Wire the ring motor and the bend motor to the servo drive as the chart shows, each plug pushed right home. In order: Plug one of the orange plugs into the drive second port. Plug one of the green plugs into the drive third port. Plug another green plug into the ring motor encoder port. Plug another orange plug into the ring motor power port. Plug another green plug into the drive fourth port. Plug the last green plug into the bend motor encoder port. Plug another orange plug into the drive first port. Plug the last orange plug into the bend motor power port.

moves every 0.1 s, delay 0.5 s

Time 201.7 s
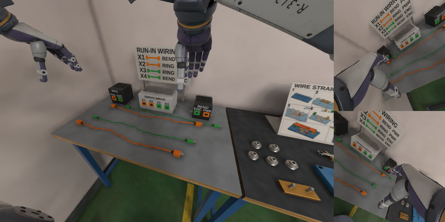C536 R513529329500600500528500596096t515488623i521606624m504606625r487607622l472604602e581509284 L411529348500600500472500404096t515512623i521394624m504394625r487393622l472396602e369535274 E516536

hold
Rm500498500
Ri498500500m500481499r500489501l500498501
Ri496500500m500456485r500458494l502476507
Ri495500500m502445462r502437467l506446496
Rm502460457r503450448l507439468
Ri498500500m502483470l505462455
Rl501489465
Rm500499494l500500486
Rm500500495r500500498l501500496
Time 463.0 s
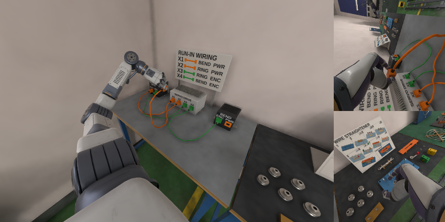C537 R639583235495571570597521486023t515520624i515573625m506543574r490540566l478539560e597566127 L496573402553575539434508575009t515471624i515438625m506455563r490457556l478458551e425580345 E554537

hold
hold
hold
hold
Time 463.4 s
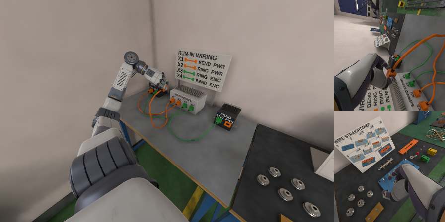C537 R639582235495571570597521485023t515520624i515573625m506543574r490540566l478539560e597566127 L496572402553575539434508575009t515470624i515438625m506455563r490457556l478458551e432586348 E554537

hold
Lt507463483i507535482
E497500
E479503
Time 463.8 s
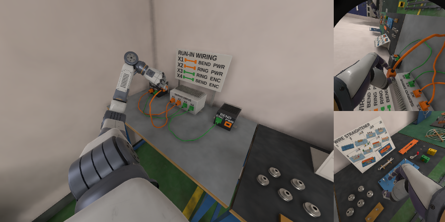C537 R639583235495571570597521486023t515520624i515573625m506543574r490540566l478539560e597566127 L496573402553575539434508575009t515470624i515438625m506455563r490457556l478458551e437590349 E554537

E449506
E419510
E401513
E403513
E425510
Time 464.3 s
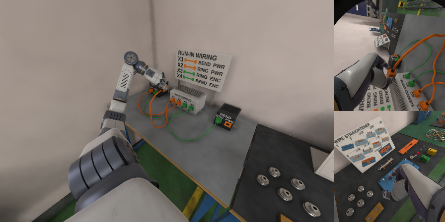C537 R639583235495571570597521486023t515520624i515573625m506543574r490540566l478539560e597566127 L495573402553575539434508575009t516471624i516438625m506455563r490457556l478458551e437590349 E554537

hold
hold
hold
hold
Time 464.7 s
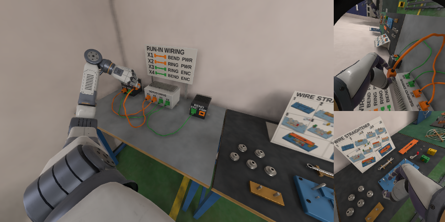C539 R632582274475571566597521514023t515520624i515573625m506543574r490540566l478539560e622565159 L447572394540575552416508553009t516471624i516438625m506455563r490457556l478458551e406589326 E538539

hold
hold
hold
L505502500
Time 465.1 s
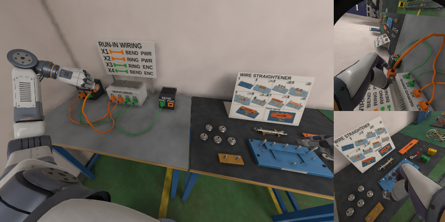C541 R616581307460571557590521538023t515520624i515573625m506543574r490540566l478539560e636564192 L407571376525575561405508530009t516471624i516438625m506455563r490457556l478458551e385589300 E523541

L511504501e499503497
L517507501e497503493
L520509501
L525512501
L530514502t504463483i507535481
L533514503
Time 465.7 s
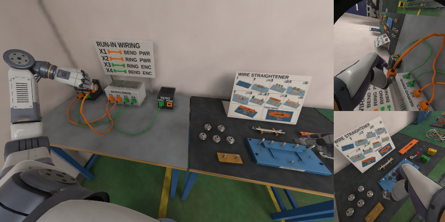C541 R616581307459571557590521538023t515520624i515573625m506543574r490540566l478539560e636564193 L407571375525575561405508529009t516471624i516438625m506455563r490457556l478458551e385589299 E523541

L535514503
L535514503
L534515503
L534515504
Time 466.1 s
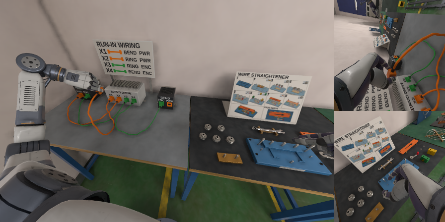C541 R616581307459571557590521538023t515520624i515573625m506543574r490540566l478539560e636564193 L415575376525575561405508529009t516471624i516438625m506455563r490457556l478458551e385591297 E523541

L533515505501500501500
L534516506501500504500
L536516506501500505500
L538516506501501506500
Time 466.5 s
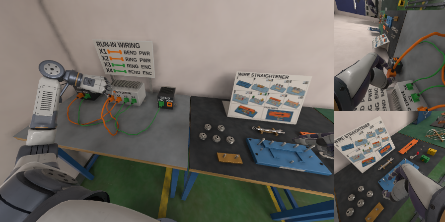C541 R616581307459571557590521538023t515520624i515573625m506543574r490540566l478539560e636564193 L429581377525575561405508529009t516471624i516438625m506455563r490457556l478458551e388596298 E523541

L538516506501501506500
L537515507501500506500
L537514506502500506500
L535513506502500506500
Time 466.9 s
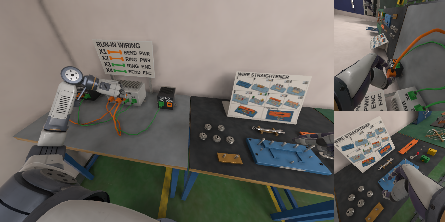C541 R616581307459571557590521538023t515520624i515573625m506543574r490540566l478539560e636564193 L442587379523576561404505529009t516471624i516438625m506455563r490457556l478458551e391600299 E523541

L534513505501500506500
L530513505501500507500
L528513505502501509500
L526512505503501512500
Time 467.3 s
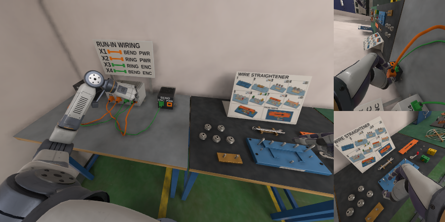C541 R616581307459571557590521538023t515520624i515573625m506543574r490540566l478539560e636564193 L457594382516577562405496530009t516471624i516438625m506455563r490457556l478458551e395599304 E523541

L526512505503500515500
L524512504503500516500
L524512504503500516500
L523511505503500516500
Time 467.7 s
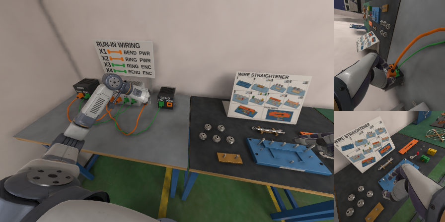C541 R616581307459571557590521538023t515520624i515573625m506543574r490540566l478539560e636564193 L471599384509577563405486529009t516471624i516438625m506455563r490457556l478458551e402600311 E523541

L522511505503500516500
L521510504503500516500
L519509503502500516500
L517507503502500515500
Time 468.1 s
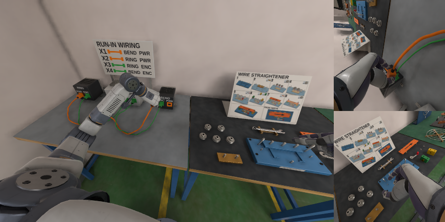C541 R616581307459571557590521538023t515520624i515573625m506543574r490540566l478539560e636564193 L481604386494575566410467529009t516471624i516438625m506455563r490457556l478458551e411599318 E523541

L514506503502500513500
L512505502502500511500
L509504501502500509500
L507503501502500507500
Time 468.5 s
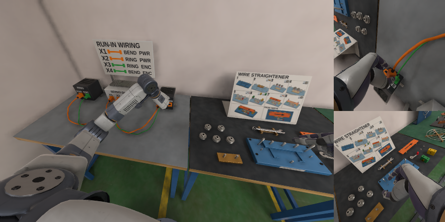C541 R616581307459571557590521538023t515520624i515573625m506543574r490540566l478539560e636564193 L489609388477568569420446527009t515471624i516438625m506455563r490457556l478458551e422597325 E523541

L505502502501500505500
L503501501500500503500
hold
hold
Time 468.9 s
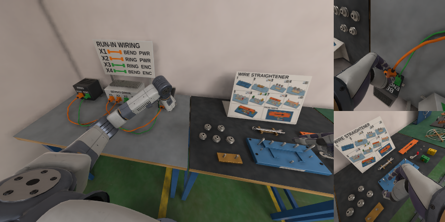C541 R616581307459571557590521538023t515520624i515573625m506543574r490540566l478539560e636564193 L494611389465561571432431525009t515470624i516438625m506455563r490457556l478458551e432595330 E523541

hold
hold
L502501500501499503500
L503502501501498507500
